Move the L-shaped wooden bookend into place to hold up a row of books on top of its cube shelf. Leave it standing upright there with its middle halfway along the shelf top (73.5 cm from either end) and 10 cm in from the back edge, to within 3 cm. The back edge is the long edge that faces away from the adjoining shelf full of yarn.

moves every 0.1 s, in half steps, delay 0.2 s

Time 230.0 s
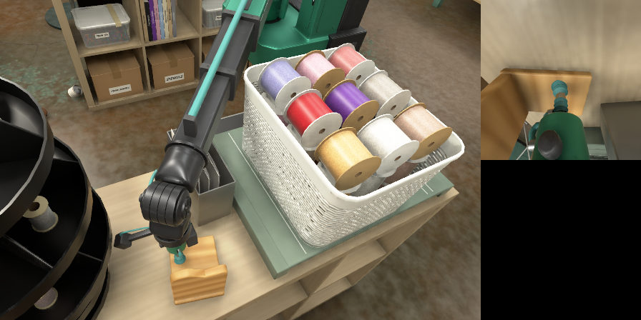C550 R485670316508599492456511589000e487620344

hold
hold
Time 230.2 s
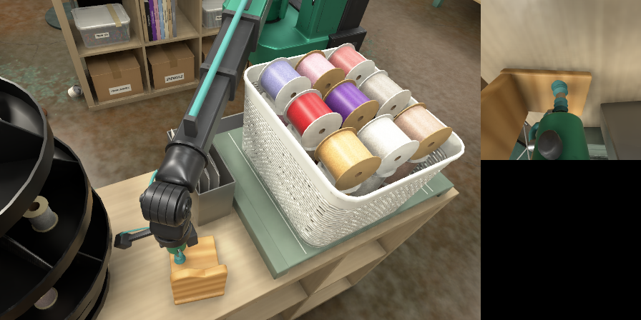C550 R485670316508599492456511589040e487620344

R500496500
R500486500
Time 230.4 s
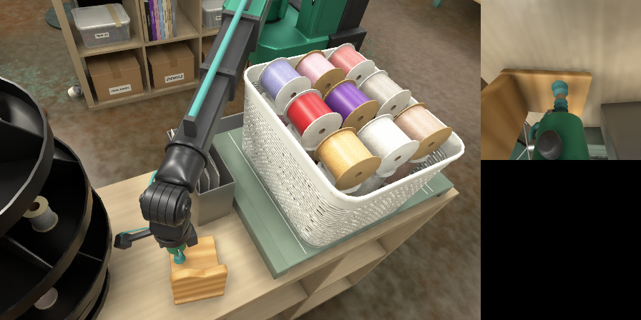C550 R485670316508599491456511589040e487620344

R500472500
R500458500
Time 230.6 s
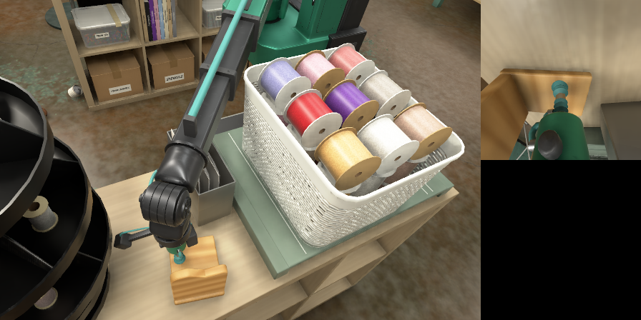C550 R485670316508599491456511589040e487619344

R500444500
R500430500
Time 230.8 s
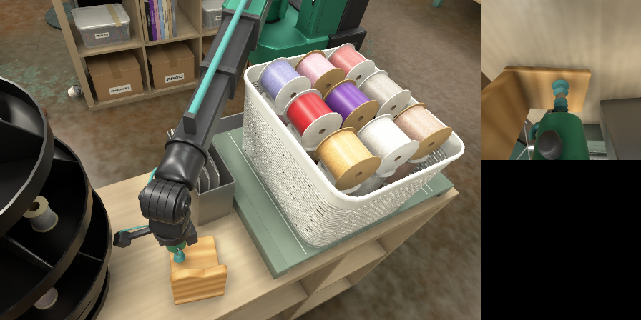C550 R485666316508599491456511589040e487615344

R500420500
R499420501
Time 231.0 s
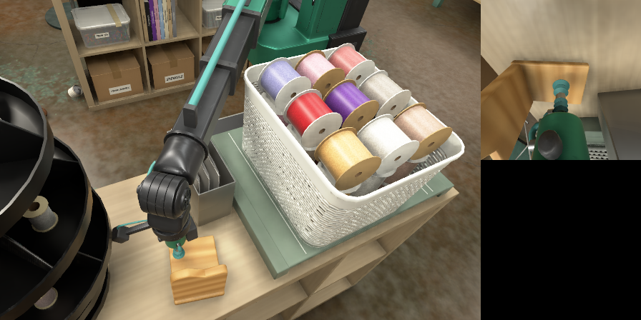C550 R485660316508599491456511589040e487609344

R500424500
R500434500
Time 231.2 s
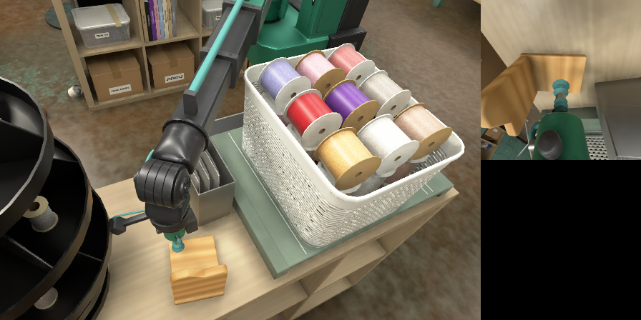C550 R485651316508599491456512589040e487601345

R500446500
R500460500
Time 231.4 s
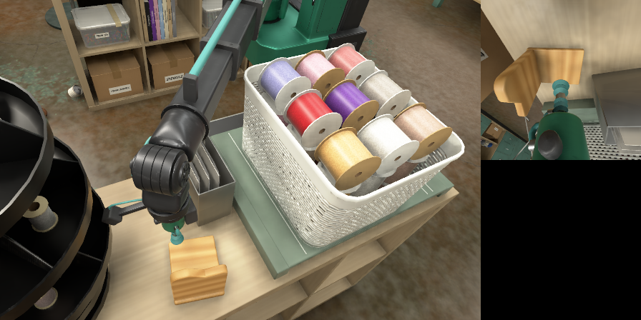C550 R485643316508599491456512589040e487595344

R500474500
R500488500
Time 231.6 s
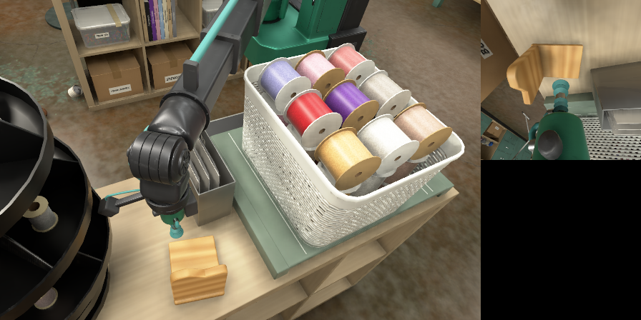C550 R485638316508599491456512589040e487591344

hold
hold
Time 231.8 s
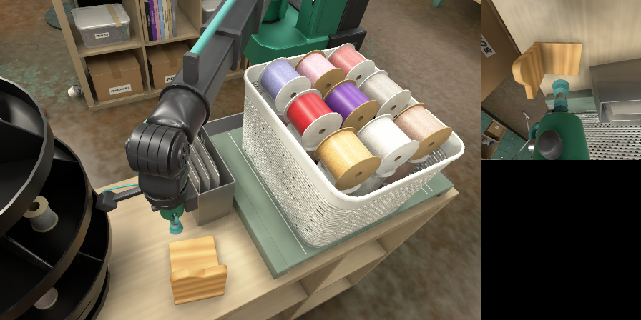C550 R485636316508599491456511589040e487589344

hold
hold
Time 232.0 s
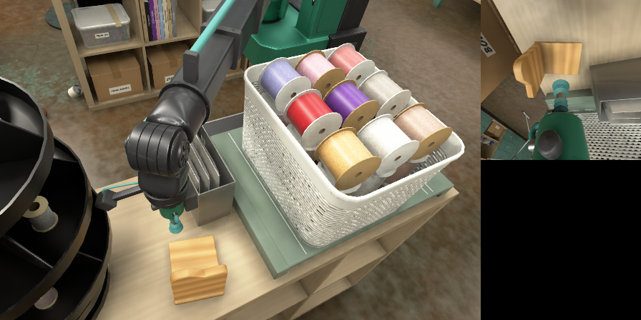C550 R485635316508599491456511589040e487589344

hold
hold
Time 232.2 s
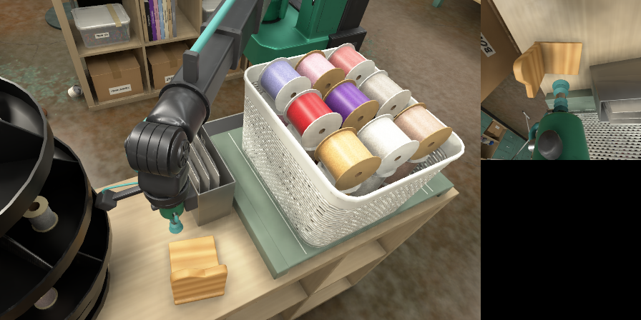C550 R485635316508599491456511589040e487589344

hold
hold
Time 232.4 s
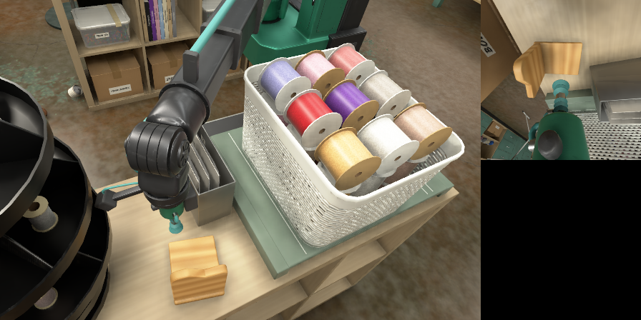C550 R485635316508599491456511589040e487589344

hold
hold
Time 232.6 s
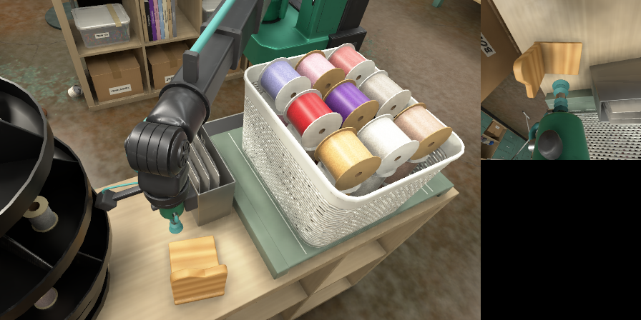C550 R485635316508599491456511589040e487589344

done
